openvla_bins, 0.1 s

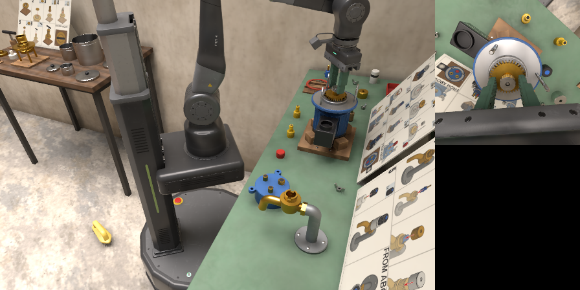R 355 -175 995, 6 78 62, -26 -59 77, 35. Base. Camera 1459, -6 -79 -61

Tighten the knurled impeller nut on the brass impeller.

128 128 128 126 94 102 81 128 128 128
